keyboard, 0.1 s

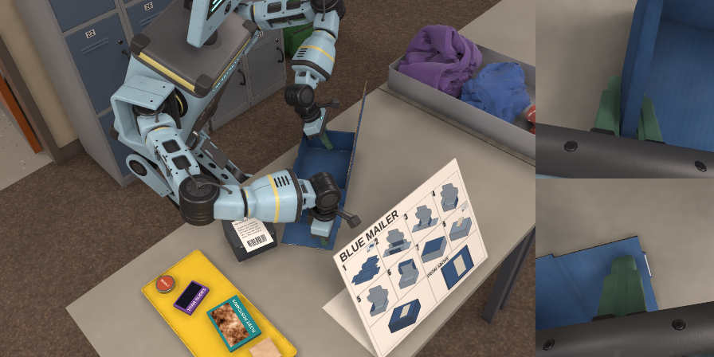R 50 1173 887, -1 100 1, -32 1 -95, 0. L 94 1163 1271, 43 90 -11, -25 1 -97, 9. Base. Camera 1188, -7 72 70, 100 9 0

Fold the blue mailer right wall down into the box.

R> r5 L> d3 r2 x4
